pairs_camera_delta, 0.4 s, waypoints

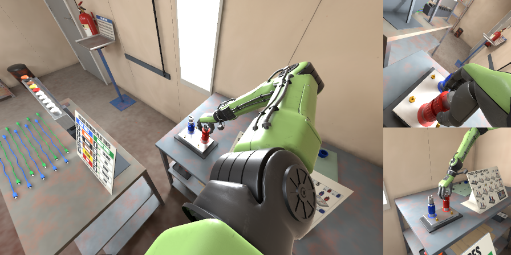R 78 14 840, 1 62 78, -85 -41 34, 39, tips 14 18 124, 24 70 125, 6 72 125, -10 40 61. Base. Head -52 50. Camera 1628, 0 -64 -77

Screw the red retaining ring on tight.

position x=+1 y=+2 z=+3 rotation rx=-2.2 ry=+8.6 rz=+11.8 grip=-15 thumb thumb_x=+1 thumb_y=+11 thumb_z=-2 index index_x=+0 index_y=-6 index_z=-1 middle middle_x=+0 middle_y=-6 middle_z=-2 ring ring_x=+0 ring_y=+1 ring_z=-4 | base forward=+0 left=+0 turn_left=+0.0
